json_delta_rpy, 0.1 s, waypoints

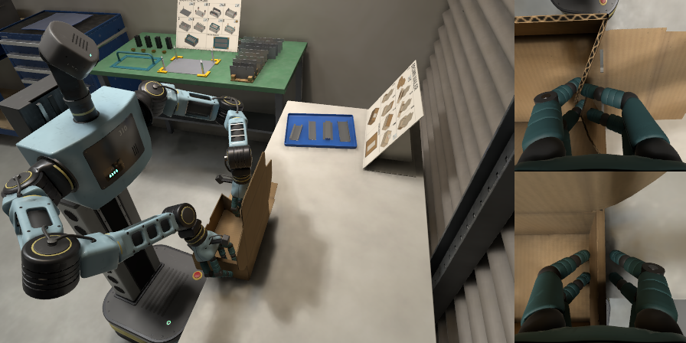R 483 -90 841, 48 7 -88, 13 -99 0, 26, tips 19 -21 131, 19 21 131, -19 21 131, -19 -22 131. L 433 143 833, 0 -1 -100, -10 99 -1, 0, tips 18 -17 115, 19 -31 134, -19 -26 134, -19 -11 112. Base. Camera 816 -522 1687, -33 66 -67, 92 40 -6

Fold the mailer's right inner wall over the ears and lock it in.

{"right": {"position": {"x": 6.7, "y": 1.1, "z": 1.3}, "rotation": {"roll": 0.4, "pitch": -3.6, "yaw": 0.4}, "grip": 0.22, "thumb": {"thumb_x": 0.0, "thumb_y": 0.6, "thumb_z": -0.3}, "index": {"index_x": 0.0, "index_y": 0.4, "index_z": 0.1}, "middle": {"middle_x": 0.0, "middle_y": 0.4, "middle_z": 0.1}, "ring": {"ring_x": 0.0, "ring_y": 2.8, "ring_z": -1.0}}, "left": {"position": {"x": -0.9, "y": 1.1, "z": -6.6}, "rotation": {"roll": 1.6, "pitch": 0.8, "yaw": -0.3}, "thumb": {"thumb_x": 0.8, "thumb_y": -9.4, "thumb_z": -9.8}, "index": {"index_x": 0.0, "index_y": 24.0, "index_z": -4.7}, "middle": {"middle_x": 0.0, "middle_y": 19.6, "middle_z": -4.7}, "ring": {"ring_x": 0.0, "ring_y": -9.8, "ring_z": -8.3}}, "base": {"forward": 0.1, "left": 0.1, "turn_left": 0.0}}
